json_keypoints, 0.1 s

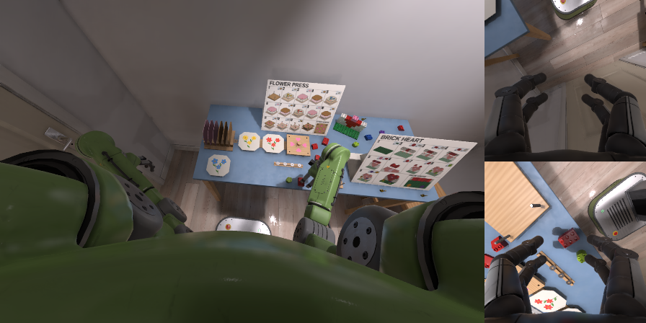R 399 -310 879, 0 -1 -100, -80 60 -1, 66, tips 18 -41 146, 18 41 147, -18 41 146, -18 -40 147. L 291 473 991, -1 0 -100, -89 45 0, 58, tips 19 37 146, 18 -37 147, -18 -37 147, -18 37 146. Base. Camera 92 7 1666, 41 4 -91, 11 -99 0
{"right": {"points": [398.4, -309.5, 998.7, 433.3, -336.3, 879.0, 364.6, -284.1, 878.4], "thumb": [18.3, -40.9, 146.3], "index": [18.4, 41.4, 146.8], "middle": [-18.4, 40.6, 146.4], "ring": [-18.4, -40.5, 146.8]}, "left": {"points": [291.6, 473.6, 1111.2, 256.1, 490.7, 991.4, 325.6, 455.9, 991.1], "thumb": [18.6, 36.7, 146.2], "index": [18.4, -37.0, 146.9], "middle": [-18.4, -37.3, 146.9], "ring": [-18.4, 36.5, 146.0]}, "base": [0.0, 0.0, 0.000]}

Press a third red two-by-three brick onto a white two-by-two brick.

{"right": {"points": [400.2, -304.9, 1012.2, 426.0, -339.5, 892.2, 375.0, -270.0, 892.2], "thumb": [18.3, -40.7, 146.3], "index": [18.4, 41.5, 146.8], "middle": [-18.4, 40.9, 146.4], "ring": [-18.4, -40.6, 146.8]}, "left": {"points": [291.5, 473.7, 1111.2, 256.2, 490.8, 991.4, 325.5, 456.1, 991.1], "index": [18.4, -36.9, 146.9], "middle": [-18.4, -37.2, 147.0], "ring": [-18.4, 36.8, 146.1]}, "base": [-0.1, 0.0, 0.000]}
